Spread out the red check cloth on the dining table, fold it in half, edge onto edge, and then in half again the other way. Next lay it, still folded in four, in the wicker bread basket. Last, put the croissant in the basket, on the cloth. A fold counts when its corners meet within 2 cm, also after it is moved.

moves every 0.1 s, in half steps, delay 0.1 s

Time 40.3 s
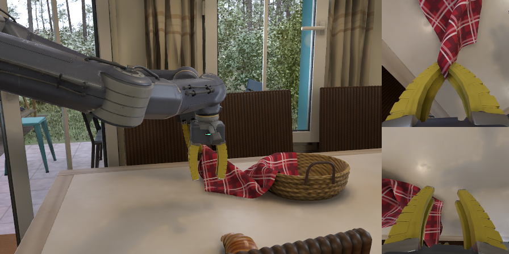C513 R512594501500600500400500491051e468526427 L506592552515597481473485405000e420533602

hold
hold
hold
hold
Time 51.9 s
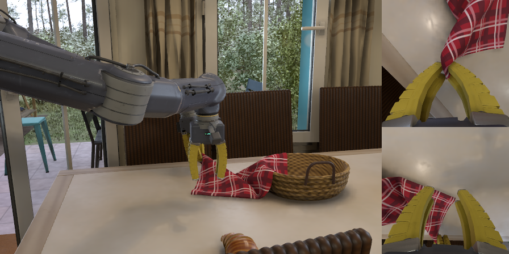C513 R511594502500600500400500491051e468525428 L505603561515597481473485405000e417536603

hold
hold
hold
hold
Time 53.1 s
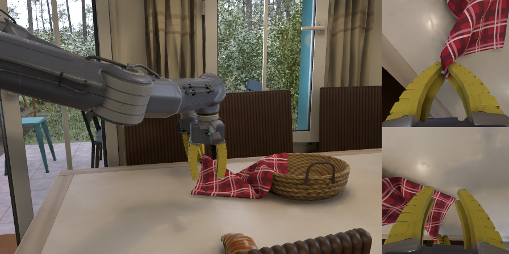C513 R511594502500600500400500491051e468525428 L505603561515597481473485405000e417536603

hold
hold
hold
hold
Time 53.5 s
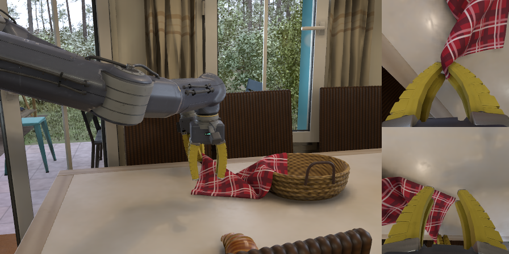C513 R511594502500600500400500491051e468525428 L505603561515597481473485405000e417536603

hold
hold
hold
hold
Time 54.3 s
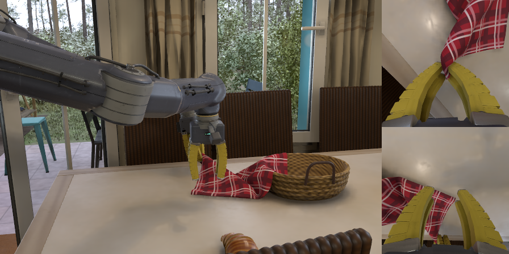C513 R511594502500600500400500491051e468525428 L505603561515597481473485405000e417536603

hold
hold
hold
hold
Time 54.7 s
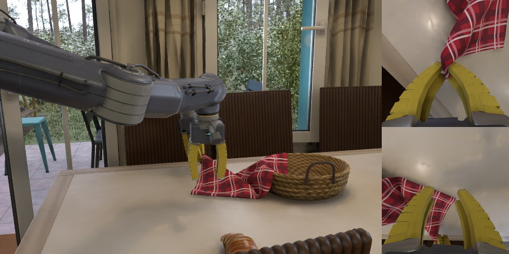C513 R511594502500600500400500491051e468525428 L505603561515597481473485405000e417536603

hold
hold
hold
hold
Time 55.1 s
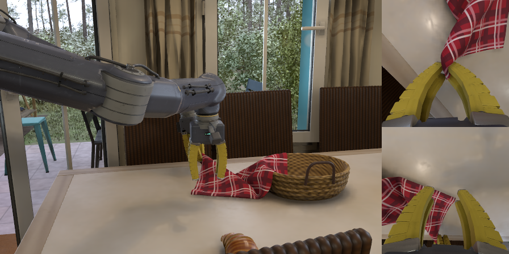C513 R511594502500600500400500491051e468525428 L505603561515597481473485405000e417536603

hold
hold
hold
hold
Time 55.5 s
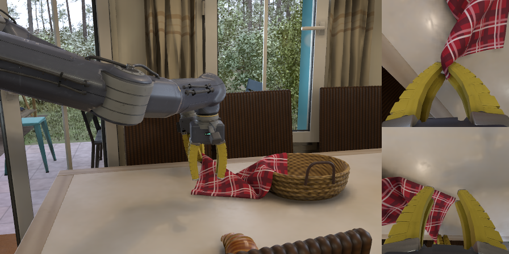C513 R511594502500600500400500491051e468525428 L505603561515597481473485405000e417536603

hold
hold
R497504508500484500500
R495510514500466500500
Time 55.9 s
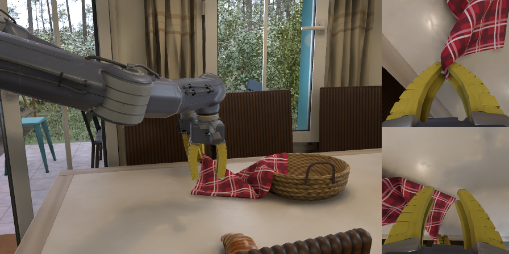C513 R511594502500600500400500491051e468525428 L505603561515597481473485405000e417536603

R492518523500446500500
R490522529500432500503
R488524535500424500500
R489524534500422500505
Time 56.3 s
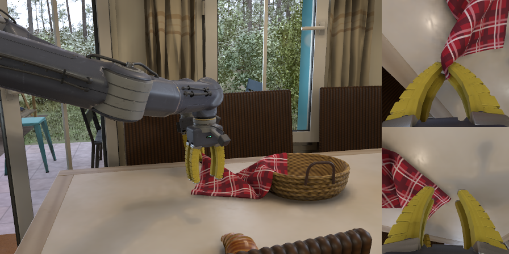C513 R509599508500600500416500446051e467525434 L505603561515597481473485405000e417536603

R490524532500422500500
R490524532500422500500
R490526532500428500500
R491528528501436498500
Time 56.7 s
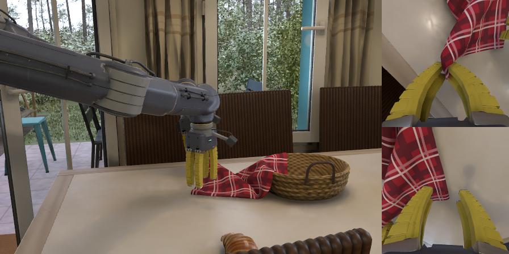C513 R507604515500600500456499410057e465524443 L505603561515597481473485405000e417536603

R494534516501458498500
R497538508500480500500
R499536502
R499526502500500500487
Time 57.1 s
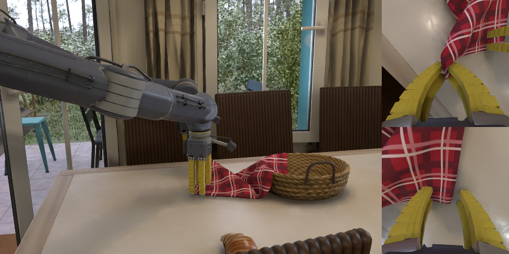C513 R507610517500600500475499403057e463527447 L505603561515597481473485405000e417536603

R500514500
R502506501501500498474 L501500498
R502508501 L502502494
R502508501500500500463 L501504488
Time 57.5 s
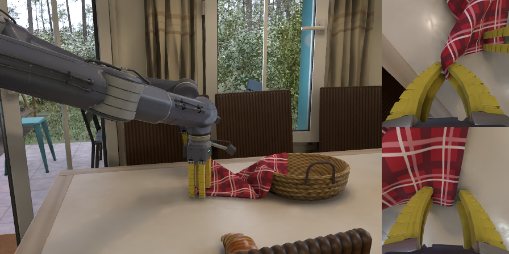C513 R507612518501600501475501403047e461528448 L505603560515597481473485405000e417536603

R500506500 L500506486
R500504500497500501490 L499506487
R499502502497500501490 L499504487
R501500503499500502490 L499504487
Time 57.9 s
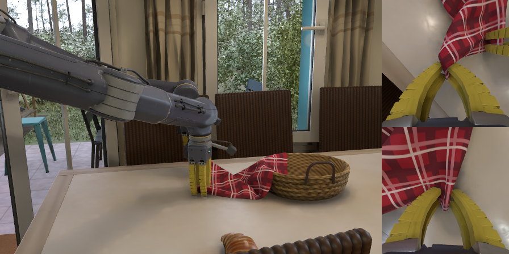C513 R507613518500600500475500403020e461528450 L505604557515597481473485405000e417537602

R501500503500502500490 L501504488
R501500503500502500490 L499504490
R499502504500500500490 L499504494
R501500503500500500493 L499502494
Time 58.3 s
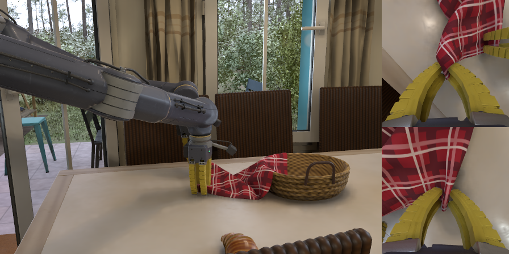C513 R507613519500600500475500403012e460528450 L505604555515597481473485405000e418537601

R501500503500500500493
R500500500500500500491
R500500500500500500491
R501500498500500500493
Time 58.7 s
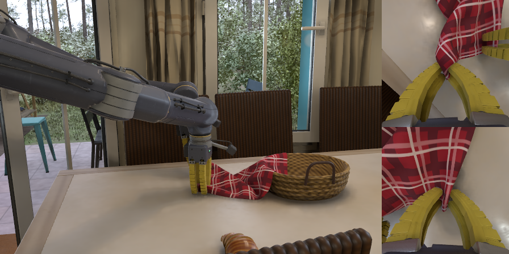C513 R507613519500600500475500403008e460528451 L505605555515597481473485405000e418538601

hold
R500498500500500500495
hold
hold
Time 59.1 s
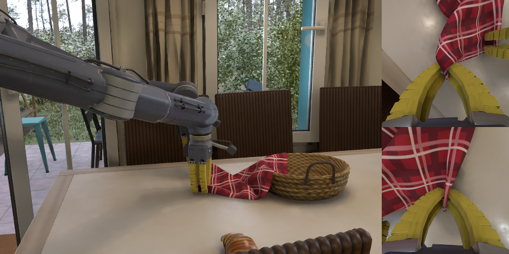C513 R507612519500600500475500403002e460528451 L505605555515597481473485405000e418538601

hold
hold
hold
hold
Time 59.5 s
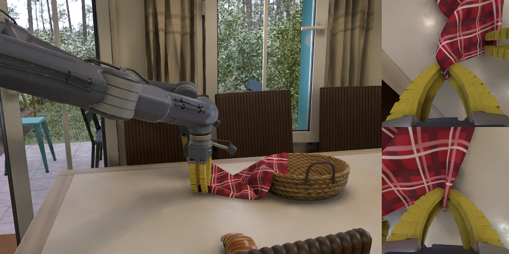C513 R507612519500600500475500403002e460528451 L505605555515597481473485405000e418538601

hold
hold
hold
hold
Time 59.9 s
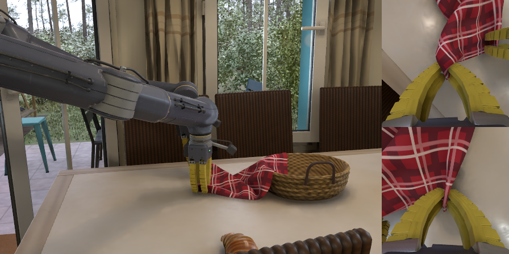C513 R507612519500600500475500403002e460528451 L505605555515597481473485405000e418538601

hold
hold
hold
hold
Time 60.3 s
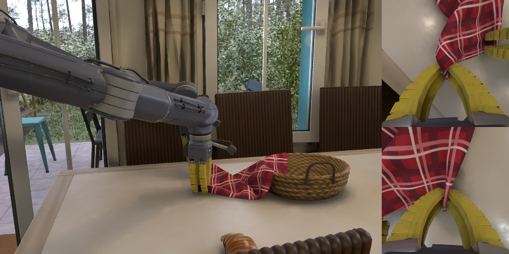C513 R507612519500600500475500403002e460528451 L505605555515597481473485405000e418538601

hold
R500502500500500500506
R500504500500500500495
hold
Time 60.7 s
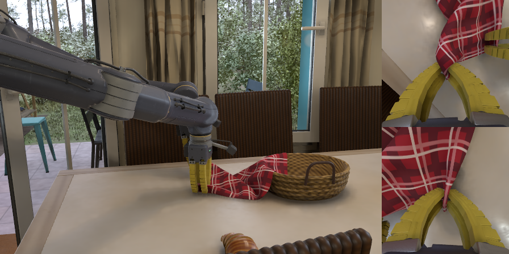C513 R507613519500600500475500403002e460528451 L505605555515597481473485405000e418538601

hold
hold
hold
hold
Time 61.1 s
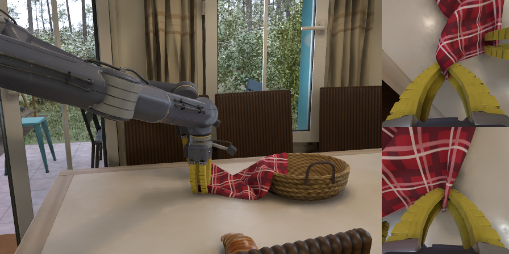C513 R507613519500600500475500403001e460528451 L505605555515597481473485405000e418538601

hold
hold
hold
hold
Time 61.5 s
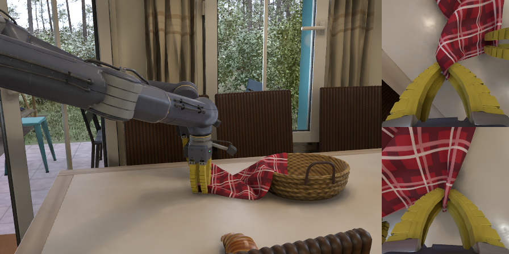C513 R507613519500600500475500403001e460528451 L505605555515597481473485405000e418538601

hold
hold
hold
hold
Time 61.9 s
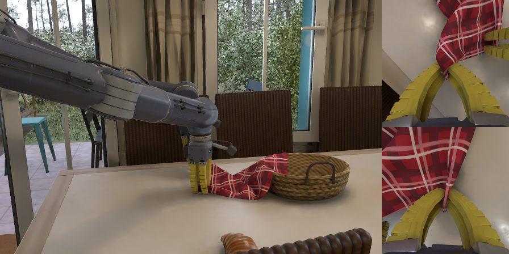C513 R507613519500600500475500403001e460528451 L505605555515597481473485405000e418538601

hold
hold
hold
hold
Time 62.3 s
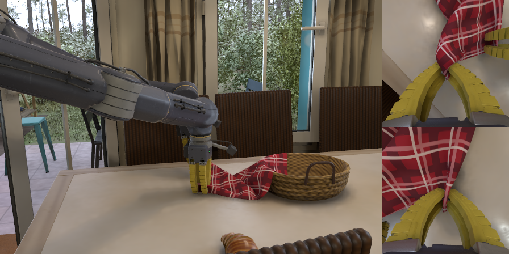C513 R507613519500600500475500403001e460528451 L505605555515597481473485405000e418538601

hold
hold
hold
hold
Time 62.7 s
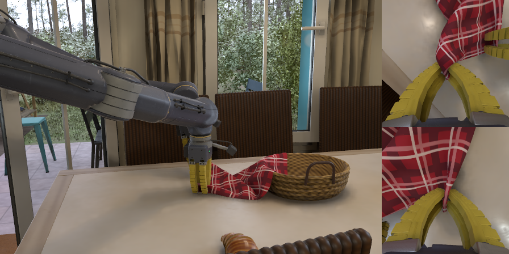C513 R507613519500600500475500403001e460528451 L505605555515597481473485405000e418538601

hold
hold
hold
hold
hold
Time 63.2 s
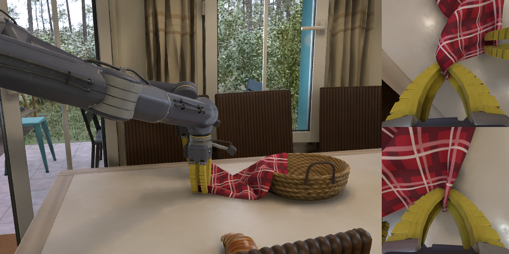C513 R507613519500600500475500403001e460528451 L505605555515597481473485405000e418538601

hold
hold
hold
hold
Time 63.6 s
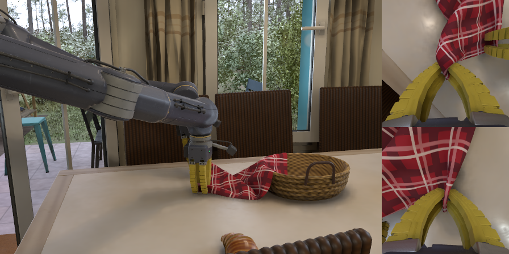C513 R507613519500600500475500403001e460528451 L505605555515597481473485405000e418538601

hold
hold
hold
hold
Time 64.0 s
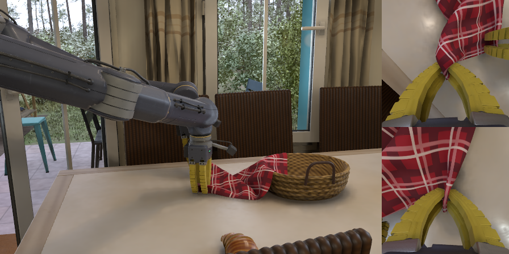C513 R507613519500600500475500403001e460528451 L505605555515597481473485405000e418538601

hold
hold
hold
hold
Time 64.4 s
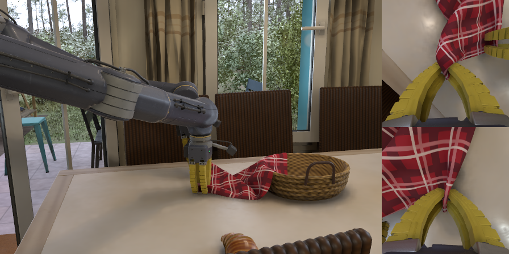C513 R507613519500600500475500403001e460528451 L505605555515597481473485405000e418538601

hold
hold
hold
hold
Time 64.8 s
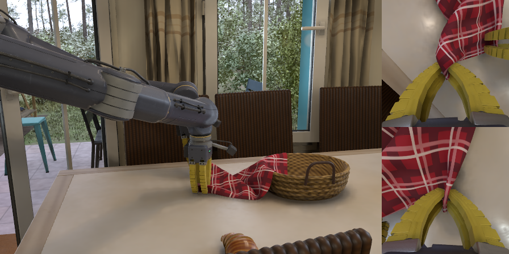C513 R507613519500600500475500403001e460528451 L505605555515597481473485405000e418538601

hold
hold
hold
hold
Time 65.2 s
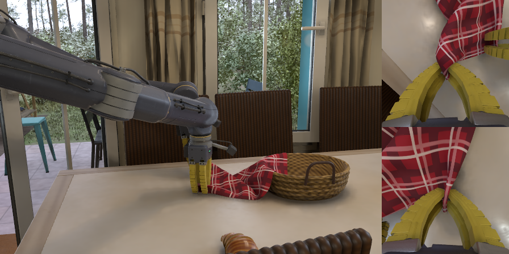C513 R507613519500600500475500403001e460528451 L505605555515597481473485405000e418538601

hold
hold
hold
hold
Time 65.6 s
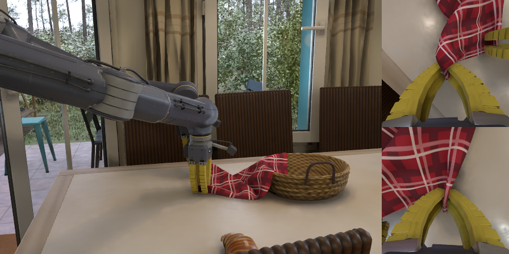C513 R507613519500600500475500403001e460528451 L505605555515597481473485405000e418538601

hold
R501488498498498499500 L500492500502500501500
R503472495498496499500 L500482500505502503500
R507448490498494499500e520476477 L503464499510502507500
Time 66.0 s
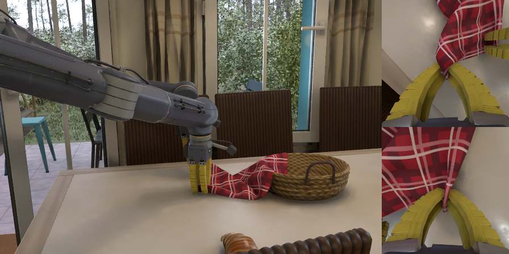C513 R507612519500600500475500403001e460528451 L505604555514597481473485405000e418537601

R509428487496492499500 L503448499515502510500
R513412485496488499500 L503436499518502512500
R514404483494486498500 L503430499518504512500
R515402478494488498500 L506424494517504511500e541444486
